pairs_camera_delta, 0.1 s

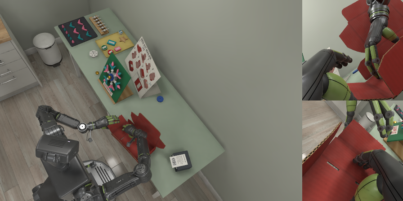R -171 260 1638, -10 45 89, -72 -65 25, 96, tips 15 -12 123, 22 106 124, 3 108 125, -13 107 122, -28 105 102. L -282 182 1626, 66 12 74, -68 50 53, 96, tips 15 19 119, 21 -106 124, 4 -106 125, -12 -107 121, -28 -104 102. Base. Camera 2444, 10 -47 -88

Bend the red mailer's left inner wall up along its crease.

R: position x=-1 y=+6 z=+6 rotation rx=-1.7 ry=+0.7 rz=-0.8 thumb thumb_x=+0 thumb_y=+1 thumb_z=+1 index index_x=+0 index_y=-1 index_z=+0 middle middle_x=+0 middle_y=-4 middle_z=+2 ring ring_x=+0 ring_y=+0 ring_z=+0 little little_x=+0 little_y=+0 little_z=+0 | L: position x=+4 y=-2 z=-11 rotation rx=-0.3 ry=+1.0 rz=+1.8 thumb thumb_x=+0 thumb_y=-3 thumb_z=+1 index index_x=+0 index_y=+0 index_z=+0 middle middle_x=+0 middle_y=+0 middle_z=+0 little little_x=+0 little_y=-1 little_z=-1 | base forward=+0 left=+0 turn_left=+0.0
